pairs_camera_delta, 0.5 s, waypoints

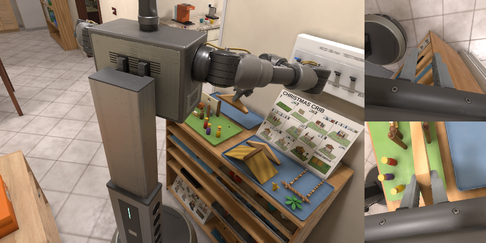R 297 -127 1269, -31 50 81, 80 -33 51, 19. L -311 -186 1456, -4 80 60, 47 -51 72, 25. Base. Camera 862, 4 -80 -59

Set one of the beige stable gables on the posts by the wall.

R: position x=-98 y=-109 z=+116 rotation rx=+0.4 ry=-0.2 rz=+0.2 grip=-19 | L: position x=+0 y=+0 z=+1 rotation rx=+0.0 ry=+0.0 rz=+0.0 | base forward=+0 left=+0 turn_left=+0.0
